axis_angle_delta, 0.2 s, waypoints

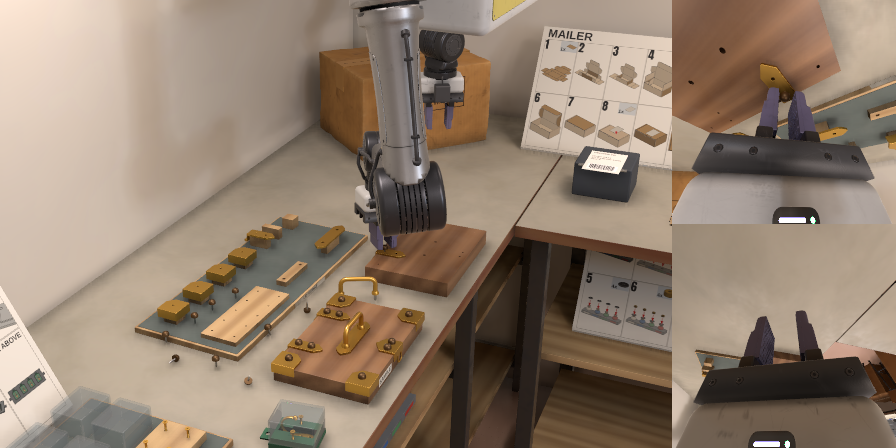R 197 -400 948, 0 0 -100, -86 -50 0, 30. L 138 -1 855, 1 -1 -100, 67 74 0, 16. Base. Camera -539 1464 1648, 42 -80 -43, -89 -46 -1

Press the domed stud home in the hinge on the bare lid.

right position: 0.0 0.0 0.0; rotation: -0.05 0.03 1.00 0.6
left position: 0.0 0.0 0.5; rotation: 0.66 -0.75 -0.02 0.4
base: 0.0 0.0 0.0
